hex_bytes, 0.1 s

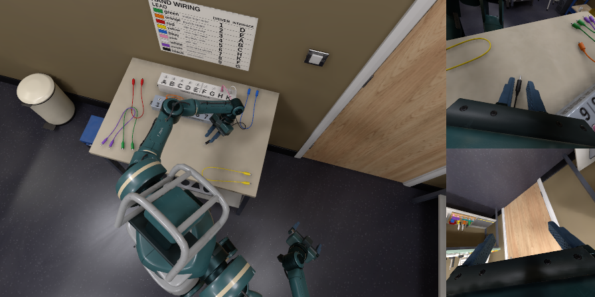R 387 1246 91, 52 71 48, -68 0 73, 110. L -25 1296 548, -57 71 -42, -60 0 80, 26. Base. Camera 1344, 3 93 35, 100 -3 0

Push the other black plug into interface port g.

8008008008008008000007C5801859800800800C43800800800
